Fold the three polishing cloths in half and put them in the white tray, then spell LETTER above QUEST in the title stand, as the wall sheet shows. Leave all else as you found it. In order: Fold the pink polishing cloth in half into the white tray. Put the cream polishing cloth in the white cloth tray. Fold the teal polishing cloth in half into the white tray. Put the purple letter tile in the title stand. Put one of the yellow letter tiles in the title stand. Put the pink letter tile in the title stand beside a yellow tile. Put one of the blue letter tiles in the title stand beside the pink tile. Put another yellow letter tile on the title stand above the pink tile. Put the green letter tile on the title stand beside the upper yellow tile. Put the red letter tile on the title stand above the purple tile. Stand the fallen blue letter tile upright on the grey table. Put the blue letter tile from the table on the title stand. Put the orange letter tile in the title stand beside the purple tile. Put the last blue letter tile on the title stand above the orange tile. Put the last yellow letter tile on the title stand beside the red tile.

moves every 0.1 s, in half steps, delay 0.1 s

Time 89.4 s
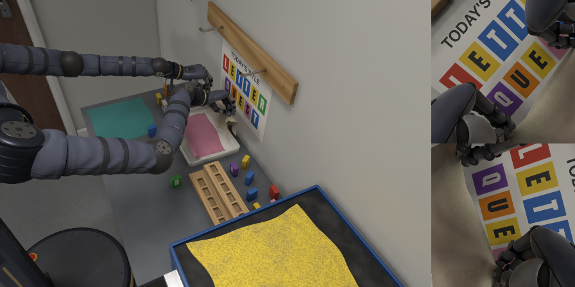C546 R520712495558580488551475582000t519548621i521560626m505541622r487547622l473549610e468671401 L500713534544587523413548488000t514455624i523449626m507447627r487453622l472451609e379672506

R491516490502498500500 L491518496
R485524489504498499500 L486524493502500500500
R483528490504498499500 L482526492501500498500
R483532488504498499500 L477530491501500498500
R483530490 L479528490501500498500
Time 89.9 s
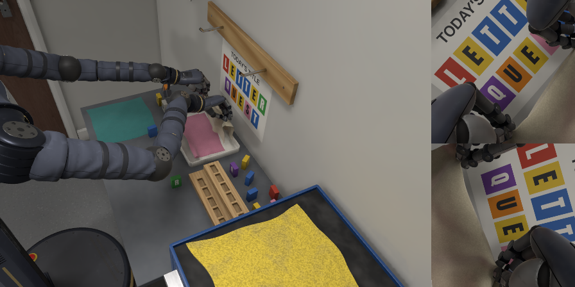C546 R516717493559580491550472582000t519548621i521560626m505541622r487547622l473549610e468675398 L496719532546586523414550488000t514455624i523449626m507447627r487453622l472451609e376677505

R483530490501500498500e496512491 L479524490501500498500
R483528490 L479524490
R481528488 L479526490
R478528487 L479526490
R478526487 L479526490
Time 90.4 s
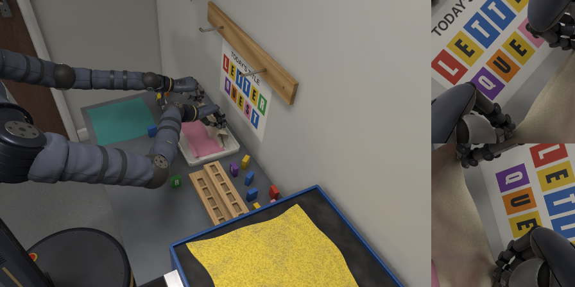C546 R511725490560580493549471582000t518548621i521560626m505541622r487547622l473549610e466679394 L491726530547585524415551488000t514455624i523449626m507447627r487453622l472451609e370684503

R478526487 L477526491
R478526487 L475526491
R478526487 L475524489
R480524486 L477522489
R480524486 L478522487
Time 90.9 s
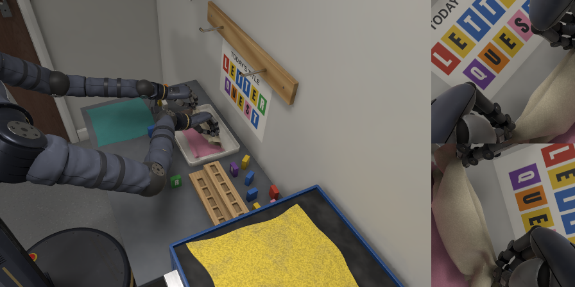C546 R505733487560580493549471582000t519548621i521560626m505541622r487547622l473549610e463683391 L484733527547585524415551488000t514455624i523449626m507447627r487453622l472451609e364690501

R478524487 L478524487
R476524485 L477522489
R476524487 L475522491
R474524487 L473522492
R472522486e494508491 L473522490
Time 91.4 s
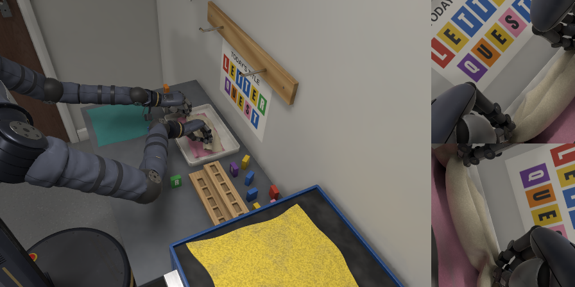C546 R499739483560580493549471582000t519548621i521560626m505541622r487547622l473549610e461687388 L478739523547585524415551488000t514455624i523449626m507447627r487453622l472451609e358695497

R474518486 L475520489
R481516488 L480516492
R488512493 L486512495
L493506497
R500502498
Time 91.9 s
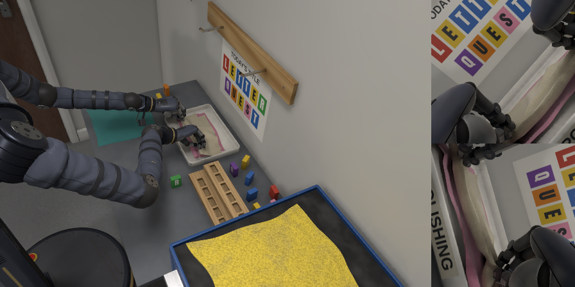C546 R493744481560580493549471582000t519548621i521560626m505541622r487547622l473549610e459690386 L473744521547585524415551488000t514455624i523449626m507447627r487453622l472451609e352699494

hold
hold
R500498498t502529481i499474488m500495497 L498498500t507463476i495526486
R499498496t500517490i499483493m499504500r500507501l498505501 L496498499t505475486i497515492m498508494r499493501l498494501
R499498496t498492500i500501498m499519503r499516501l497517501 L496498499t502503498i498494499m498489499r499484501l498486501
R499498496t497474503i501513499m499532505r499523500l499524500 L496498501t502523501i500480500m498482500r500473502l499476500
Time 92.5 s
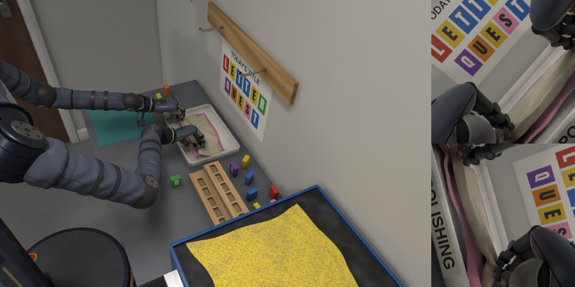C546 R492743481560580493549471582000t518548621i520560626m505542622r487551622l472552610e459690386 L472744520547585524415551488000t512454623i519447626m505446626r487450622l471448610e352699494

Rt497469504i501515499m500525503r500517500l500519499 L498498500t504529502i503480500m500485499r500482499l501482500
R498498500m500515501r501509499l501509499 L499498496t503526502i502481500m500486499r501492498l501489499
R496496501t499491500i500505500m500507499r501507499l502506499 Lt500510500i500492499m500493499r501495498l502494499
R494494499t500499500 L497498497i500498500m500496500
R491488498m500502500 L493490496t499498500
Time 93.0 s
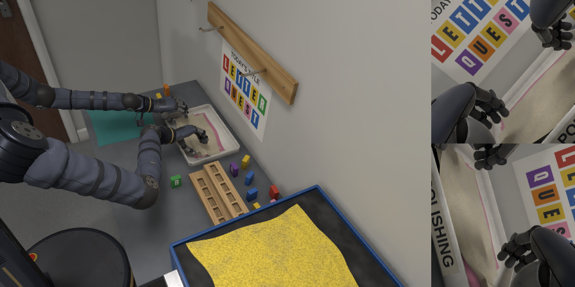C546 R492743480560580492549471582041t515518624i521575625m504573625r487573622l472575609e459690385 L471743520547585524415551488042t515482624i521425625m504426625r487427621l472425609e351700494

R488478494499500502500l500501500 L488480494r500499500
R482468492499500504500 L483470490499500504500l500499500
R477462489502502508500 L477462489497500507500e473488527
R474462487502502510500 L473458492496500507500
R475460489505502513500 L474458494494500510500
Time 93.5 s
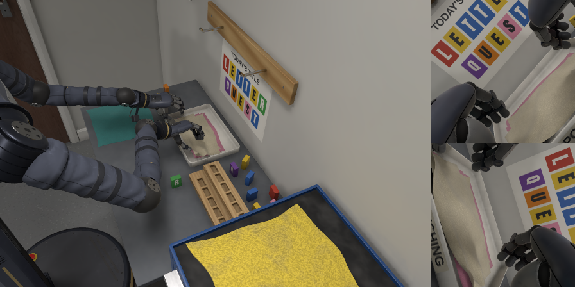C546 R487735478556582493551473581041t515519625i521575625m504574626r487575621l473577609e461689383 L467736518544587523413548488040t515481624i521426626m504425625r488425621l473423609e346699497

R473460492508504517500 L472462496494500512500
R476462493508504519500e510494489 L471464501493500512500
R476462495511504520500e510492489 L470464505493500514500
R476460495511506520500e506496488 L469462507493502514500
R473464492511506522500e504500489 L468462505491502514500
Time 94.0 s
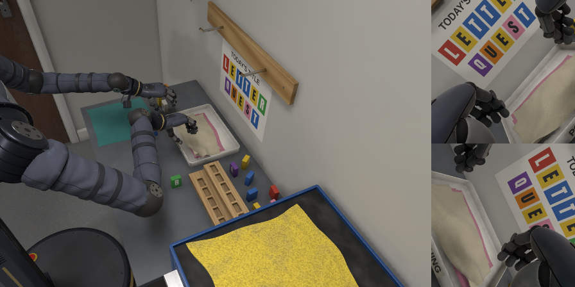C546 R480724476541591499558475577041t515519625i521575625m504574626r487575621l473577609e463688379 L458726518534592518408536485040t515480624i521426626m504425625r488425621l473423609e340693506

R471464492513506522500 L468462503491500514500
R471464492513506522500 L467464501493500514500
R474464494511504522500 L469466501493500514500
R480472494508504517500 L478472501494500512500
R487482497505502511500 L486482501496500509500
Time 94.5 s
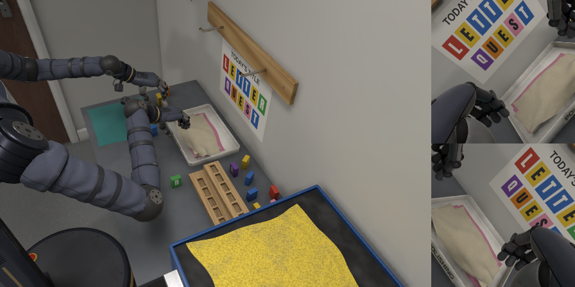C546 R471715475522597508567479572041t515519625i521575625m504574626r487575621l473577609e463689375 L449716518522597511404523483040t515480624i521426626m504425625r488425621l473423609e336685514

R494490499503502505500 L494490501
hold
R500500500500500500500
hold
L498502500
R500510500e502508500 L500510500e498508500
R500526500e502524500 L500526500e500524502
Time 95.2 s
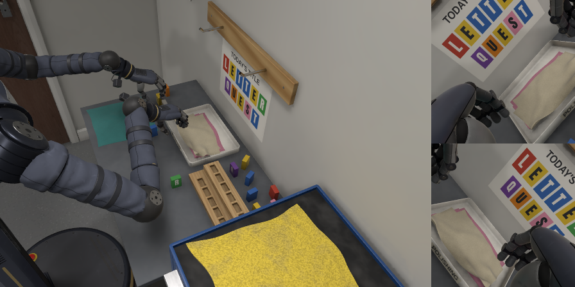C546 R470713474519598510568480570041t515519625i521575625m504574626r487575621l473577609e463689375 L447714518519598510404520483040t515480624i521426626m504425625r488425621l473423609e336684516

R500540500e500538500 L500540500e500538500
R502546500e500542500 L500546500e500542498
R500544500e500540500 L500542500e500542500
R500532500e502538501 L500532500e500538502
R500514500 L500516500e500522502
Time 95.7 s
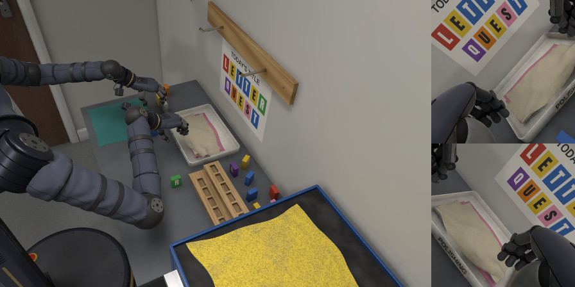C546 R470724474519598509568480570041t515519625i521575625m504574626r487575621l473577609e463698375 L447725519519598509404520483040t515480624i521426626m504425625r488425621l473423609e336693516

hold
hold
hold
hold
L515502503501500498500t500498500i500504500m500503500r500502500l500502500
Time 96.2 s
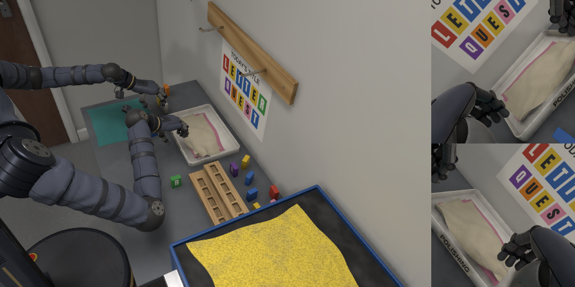C546 R470725474519598510568480570041t515519625i521575625m504574626r487575621l473577609e463701375 L447727519519598510404520483040t515480624i521426626m504425625r488425621l473423609e336696516

L530504507505498495500t500489500i500512500m500511500r500511500l500511500
L543506508508498492500t500488500i500513500m500512500r500512500l500512500
L554510510510496491500t500489500i500512500m500512500r500512500l500512500
L559512513512496489500m500505500r500505500l500505500
L559512515512496489500m500505500r500505500l500505500
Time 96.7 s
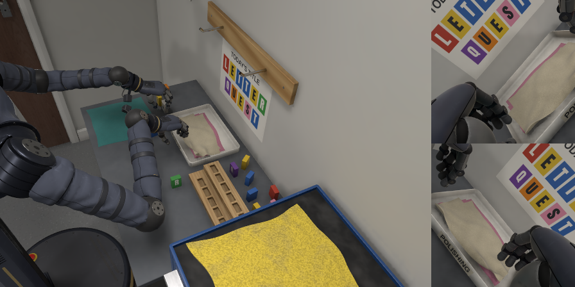C546 R470726474519598509568480570041t515519625i521575625m504574626r487575621l473577609e463701375 L457728521524596515405526482017t515469624i521439626m504437625r488437622l473435609e343698513

L557510513512496489500t500497500
L559508513512498489500t500498499i500503499m500502499l500502500
L559510513512498489500t501491498i499505498m500503499
L559514513512496489500t500499500i499500500m499500500
L559514513509496488500t500500501m500500501
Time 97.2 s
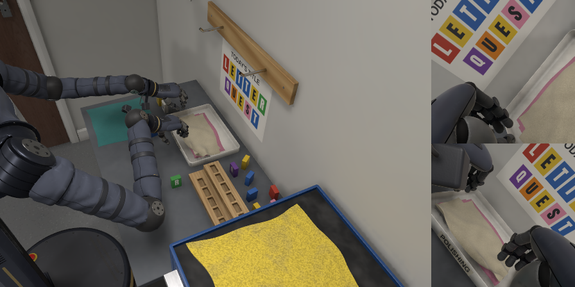C546 R470726474519598509568480570041t515519625i521575625m504574626r487575621l473577609e463701375 L474731525532591526409537483006t515464624i521444625m504442625r488442622l473440609e356701507

L559512513509496488500i500497501
L554514512510496489500
L548522511508498492500
L542532513505498495500
L538538514503498497500
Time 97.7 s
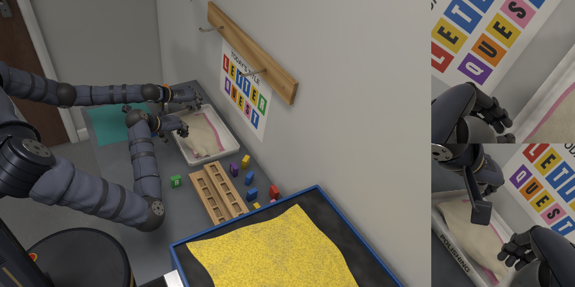C546 R470726474519598509568480570041t515519625i521575625m504574626r487575621l473577609e463701375 L489736529539585535413547484007t515464625i521442626m504442626r488442622l473440609e370701498

L529534510
L518526508
L507520504
L500516500
L498514500
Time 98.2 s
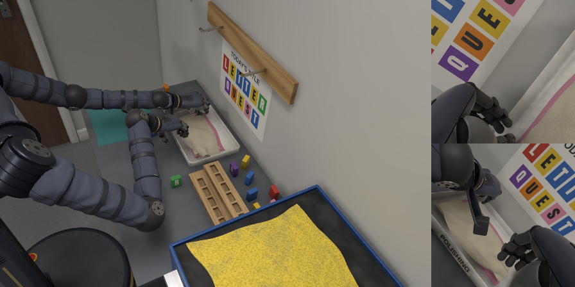C546 R470726474519598510568480570041t515519625i521575625m504574626r487575621l473577609e463701375 L496744531540584536414548484007t515464625i521442626m504442626r488442622l473440609e380698492

L500514500
L500514498
L500512498
L500506500
hold
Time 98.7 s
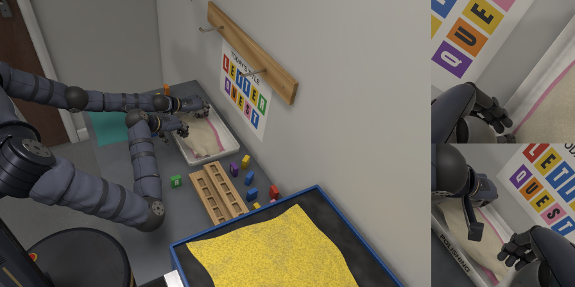C546 R470726474519598510568480570041t515519625i521575625m504574626r487575621l473577609e463701375 L496748531540584536414548484007t515464625i521442626m504442626r488442622l473440609e381698490

hold
hold
L500502500
L499504502
L497504503
L495502505t500501500
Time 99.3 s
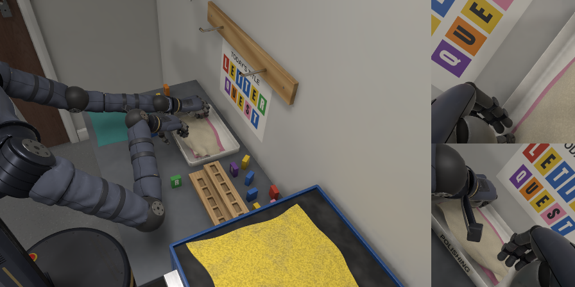C546 R470726474519598510568480570041t515519625i521575625m504574626r487575621l473577609e463701375 L496748531540584536414548484006t515463624i521442626m504442626r488442622l473440609e382698490

L493502506
L493500506
L493500506t499503501
L493500506
L493500504
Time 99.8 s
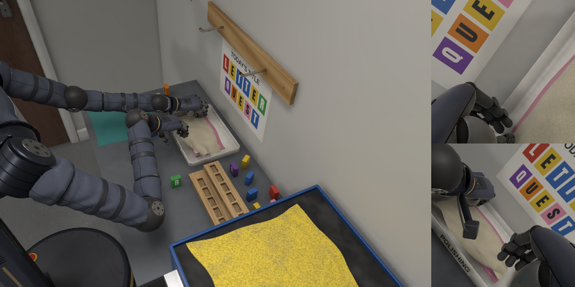C546 R470726474519598510568480570041t515519625i521575625m504574626r487575621l473577609e463701375 L495748533540584536414548484006t515463624i521442626m504442626r488442622l473440609e380699491

L493500504t500502500
L493500506
L495502505
L495502505
L493502506
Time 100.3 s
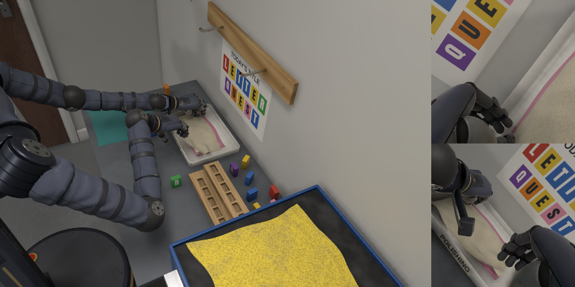C546 R470726474519598510568480570041t515519625i521575625m504574626r487575621l473577609e463701375 L493748534540584536414548484007t515464624i521442626m504442626r488442622l473440609e378699493

L494502508
L494500508t500503501
L495500505
hold
L500502500
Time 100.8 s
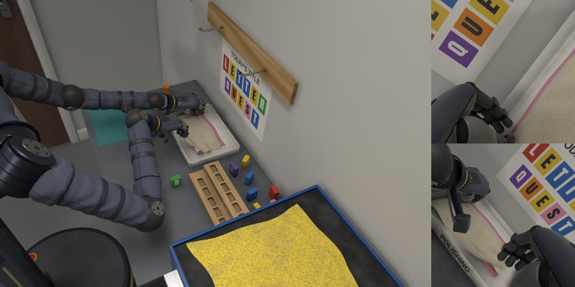C546 R470726474519598510568480570041t515519625i521575625m504574626r487575621l473577609e463701375 L491748536540584536414548484007t515464624i521442626m504442626r488442622l473440609e377699494

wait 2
L503502497
L507502494
L509502494t500503501
L511502493
L510502491t501503501
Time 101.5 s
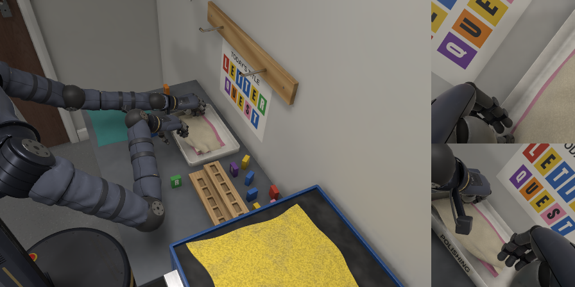C546 R470725474519598510568480570041t515519625i521575625m504574626r487575621l473577609e463701375 L492748535540584536414548484007t514464624i521442626m504442626r488442622l473440609e378699493

L508502492t502503501
L506502492
L507500494t503503501
L503488495
L495472497
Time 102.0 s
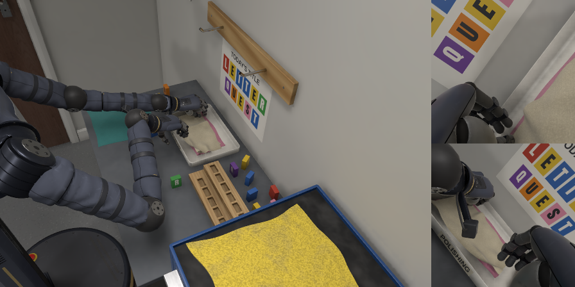C546 R470726474519598510568480570041t515519625i521575625m504574626r487575621l473577609e463701375 L495748533540584536414548484008t515466625i521442626m504442626r488442622l473440609e380699492

L479460499498502500500t500499500
L465456498495502503500t499498499e448498551
L457458500489504507500t499497499e446488558
L451462503488504509500e448484557
L447466502486506509500e445480556
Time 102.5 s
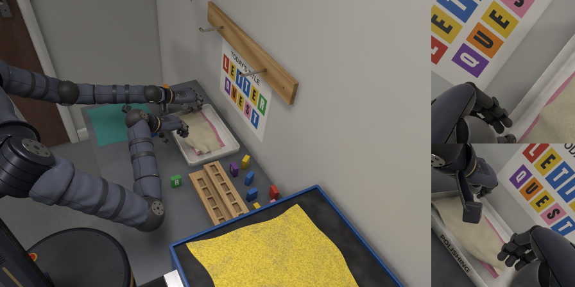C546 R470725474519598510568480570041t515519625i521575625m504574626r487575621l473577609e463701375 L486738532538587531412544483008t515465625i521442626m504442626r488442622l473440609e366698504

R500500500 L443466501484506510500
L441466502486506511500
L439468502486506511500
L442468507484506512500
L443466509484506512500
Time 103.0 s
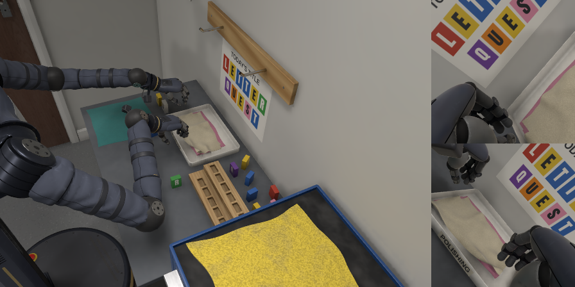C546 R470726474519598510568480570041t515519625i521575625m504574626r487575621l473577609e463701375 L470729532530594517407533483007t515464624i521442626m504442626r488442622l473440609e352691517

L444468507484506510500
L445472503486506509500
L455476502490504509500
L470482503491502506500
L486490503
